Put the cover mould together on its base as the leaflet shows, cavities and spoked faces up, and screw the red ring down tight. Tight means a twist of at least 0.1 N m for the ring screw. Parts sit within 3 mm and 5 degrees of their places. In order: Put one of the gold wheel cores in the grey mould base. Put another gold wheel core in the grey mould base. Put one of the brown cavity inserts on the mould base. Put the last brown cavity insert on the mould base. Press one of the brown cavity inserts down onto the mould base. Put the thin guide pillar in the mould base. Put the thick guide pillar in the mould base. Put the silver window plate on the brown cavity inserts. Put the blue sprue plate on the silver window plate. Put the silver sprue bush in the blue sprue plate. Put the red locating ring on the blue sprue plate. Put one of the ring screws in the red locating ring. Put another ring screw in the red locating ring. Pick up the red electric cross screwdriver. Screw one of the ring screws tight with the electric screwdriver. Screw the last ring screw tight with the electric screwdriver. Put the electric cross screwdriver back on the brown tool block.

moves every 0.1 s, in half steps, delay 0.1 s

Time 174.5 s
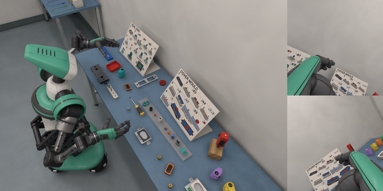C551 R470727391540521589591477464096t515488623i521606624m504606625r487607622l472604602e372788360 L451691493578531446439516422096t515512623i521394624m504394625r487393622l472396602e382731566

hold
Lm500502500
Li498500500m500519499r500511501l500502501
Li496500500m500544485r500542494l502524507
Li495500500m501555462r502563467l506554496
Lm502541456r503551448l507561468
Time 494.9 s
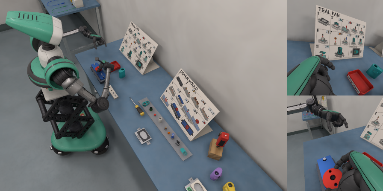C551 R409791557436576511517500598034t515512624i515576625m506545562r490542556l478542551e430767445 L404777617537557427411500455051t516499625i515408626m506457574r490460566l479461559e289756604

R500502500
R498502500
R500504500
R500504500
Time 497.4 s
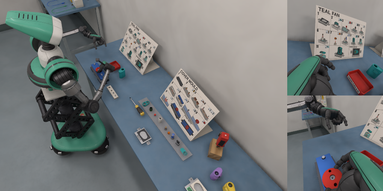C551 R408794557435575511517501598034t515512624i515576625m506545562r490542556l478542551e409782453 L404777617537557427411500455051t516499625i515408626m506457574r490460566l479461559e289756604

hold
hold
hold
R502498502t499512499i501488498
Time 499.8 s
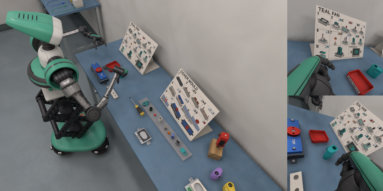C551 R460780514490599503521499598050t515502625i515591625m506543574r490540566l478539559e420766424 L404777616537557427411500455051t516499625i515408626m506457574r490460566l479461559e289756604

R541546472497500486500
R530538481497502488500
R523528486497502492500
R511514493
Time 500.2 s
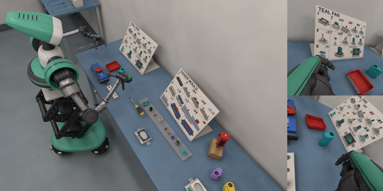C551 R468789508499600501521500598050t515502625i515591625m506543574r490540566l478539559e417765421 L404777617537557427411500455051t516499625i515408626m506457574r490460566l479461559e289756604

R504504498500500498500
R500500500
hold
hold
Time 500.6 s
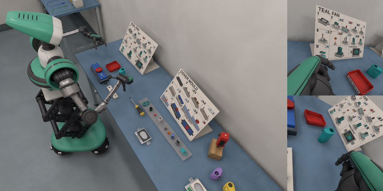C551 R469790508501600500521500598051t515502625i515592625m506543574r490540566l478539559e417765421 L404777617537557427411500455051t516499625i515408626m506457574r490460566l479461559e289756604

Ri500501500
Rt500497500i500504500
Rt500492500i500509500
Rt500488499i500512499
Rt500489498i500509498
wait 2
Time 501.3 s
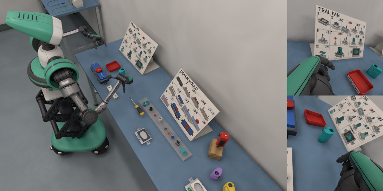C551 R469790508501600500521500598069t515489623i515603625m506543574r490540566l478539559e417765421 L404777617537557427411500455051t516499625i515408626m506457574r490460566l479461559e289756604

hold
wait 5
B498500500
B489500500
B474501499
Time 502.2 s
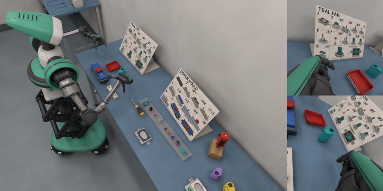C551 R469790507500600500521500598071t514487623i515603625m506543574r490540566l478539559e417765421 L404777616537557427411500455051t516499625i515408626m506457574r490460566l479461559e289756604

B459501499
B451501499
B452501499
B462502499
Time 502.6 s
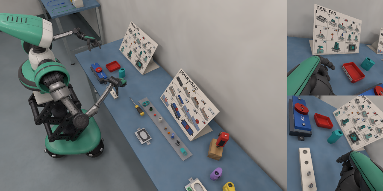C551 R454790498501600500522500598071t514487623i515603625m506543574r490540566l478539559e405765413 L389777607537557427411500455051t516499625i515408626m506457574r490460566l479461559e277756597

B479501499
hold
hold
hold
